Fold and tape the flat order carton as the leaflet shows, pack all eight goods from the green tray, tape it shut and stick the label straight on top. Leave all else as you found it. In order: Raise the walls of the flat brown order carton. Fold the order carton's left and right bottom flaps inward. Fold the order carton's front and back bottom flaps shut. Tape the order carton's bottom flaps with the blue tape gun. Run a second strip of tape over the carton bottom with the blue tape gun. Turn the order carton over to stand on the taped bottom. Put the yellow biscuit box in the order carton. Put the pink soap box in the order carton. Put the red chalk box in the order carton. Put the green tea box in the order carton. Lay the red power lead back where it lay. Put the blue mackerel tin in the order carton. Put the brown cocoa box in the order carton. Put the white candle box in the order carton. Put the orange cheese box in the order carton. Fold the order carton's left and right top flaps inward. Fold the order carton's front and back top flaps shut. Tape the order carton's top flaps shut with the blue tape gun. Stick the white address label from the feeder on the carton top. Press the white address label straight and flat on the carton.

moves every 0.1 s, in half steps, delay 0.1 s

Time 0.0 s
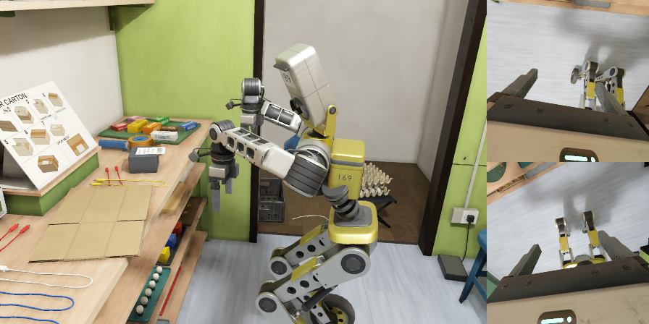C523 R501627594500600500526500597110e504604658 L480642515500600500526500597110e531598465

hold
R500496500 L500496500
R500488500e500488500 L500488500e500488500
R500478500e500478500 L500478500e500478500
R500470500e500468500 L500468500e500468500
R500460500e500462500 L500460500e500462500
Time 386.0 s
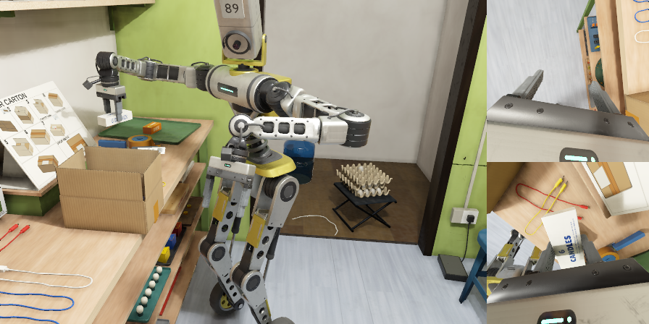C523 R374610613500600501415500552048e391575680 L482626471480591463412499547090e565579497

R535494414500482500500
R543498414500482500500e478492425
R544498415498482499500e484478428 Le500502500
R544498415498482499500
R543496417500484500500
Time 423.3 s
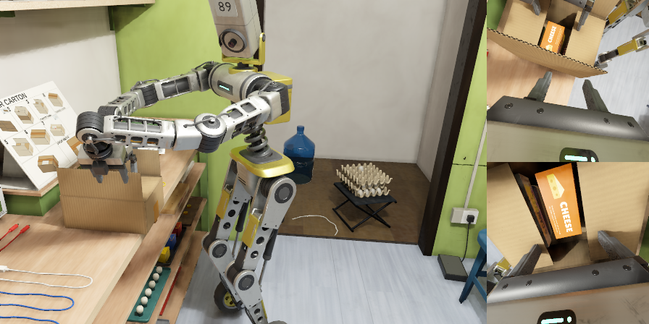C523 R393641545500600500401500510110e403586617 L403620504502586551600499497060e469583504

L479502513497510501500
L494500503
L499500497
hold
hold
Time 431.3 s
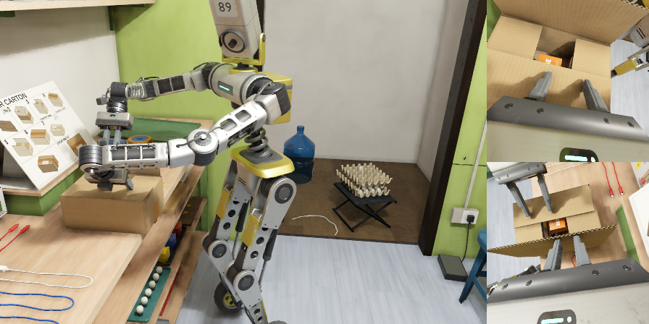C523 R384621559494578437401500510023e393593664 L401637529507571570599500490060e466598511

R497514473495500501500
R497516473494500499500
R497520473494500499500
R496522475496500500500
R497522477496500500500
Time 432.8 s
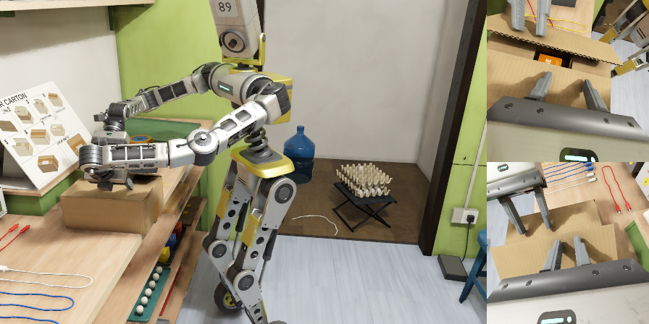C523 R383631545492566425401500510024e396602657 L401637529507571570599500490060e466598511

R499524497498500499500
R501522498498500499500
R500522500498500499500
R500522500498500499500
R500522500
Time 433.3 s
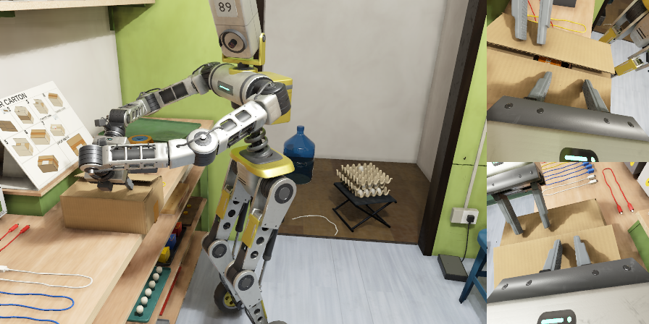C523 R383635544492562422401500510024e398606658 L401637529507571570599500490060e466598511

R502518501500500500500
R502516501
R500514500
hold
R499510502
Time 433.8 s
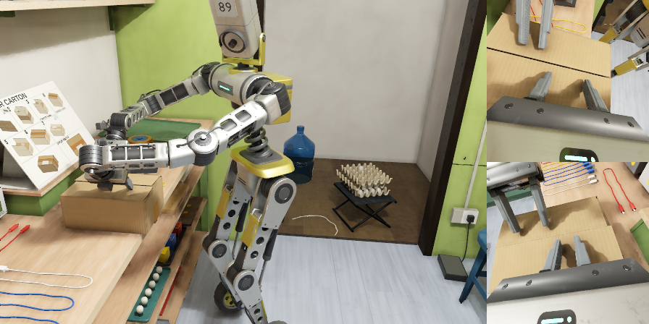C523 R383637544491561421401499510024e398607658 L401637529507571570599500490060e466598511

R499510502
hold
hold
R499510502 L499504497494502503500
R499512502 L498504499487506506500
L498504499486508508500
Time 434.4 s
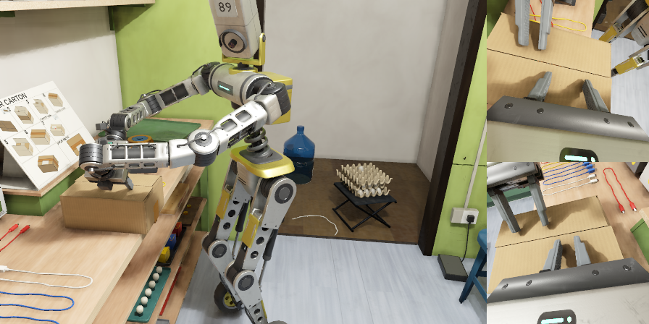C523 R383637544491561421401499510024e398607658 L401637529507573568599501489060e466598510

L500504500486510508500
L500504500485512510500
L500504500484514512500
L500504500483516513500
L499504502483516513500
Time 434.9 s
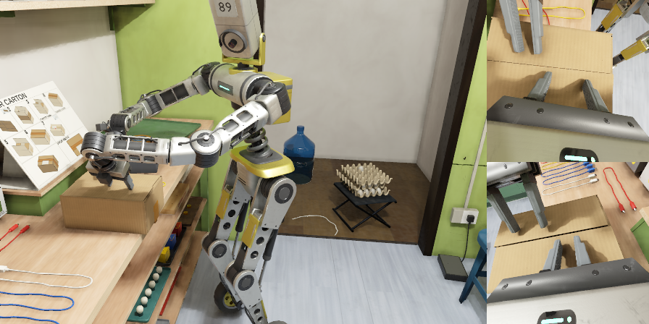C523 R383637544491561421401499510024e398607658 L401637530507582557597507477060e468598509

L499504502484516512500
L499506502485518510500
L499506502483518509500
L499506502481518510500
L499506502481518510500
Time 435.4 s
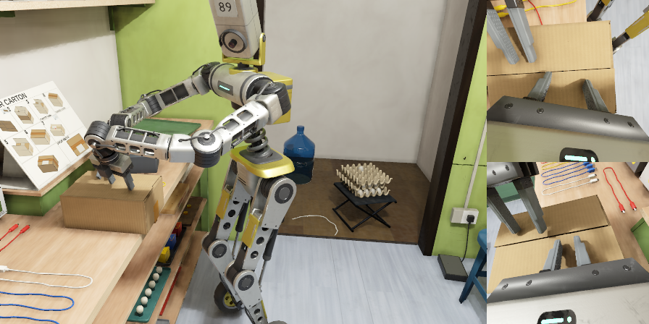C523 R383637544491561421401499510024e398607658 L402637531508591541590511459060e469597507

L499506502482520511500
L499506502481520512500
L499506502483520513500
L499506502483520513500
L500508500483520513500
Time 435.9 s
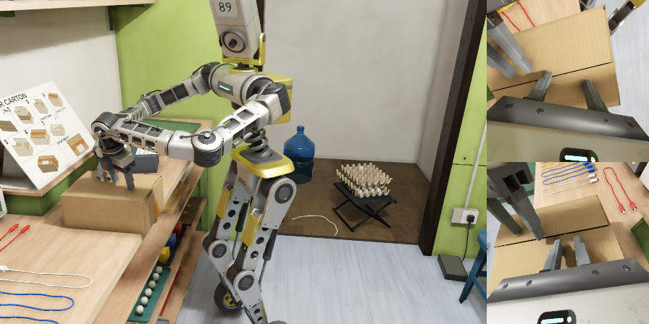C523 R383637544491561421401499510024e398607658 L402637532505596526581511443060e470597506

L500506500485520514500
L502506501484520516500e513496485
Re496494500 L502506501484520516500
L502506501486522517500
R497508501 L501506503488522516500
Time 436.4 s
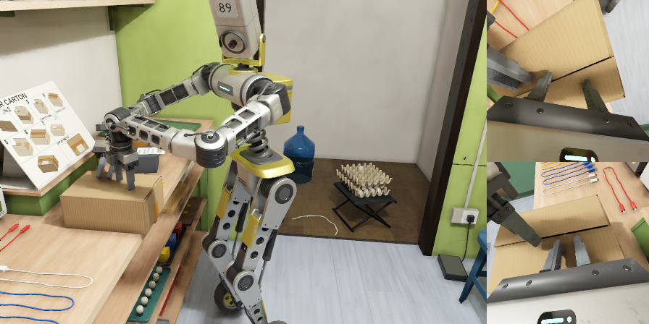C523 R383637544491561421401499510024e398606658 L403638534494599510566511426060e473596503

L502504501488522516500
L503504499488522516500
R499508502 L503504499489520515500
L504504498491520516500
L504504498493522517500
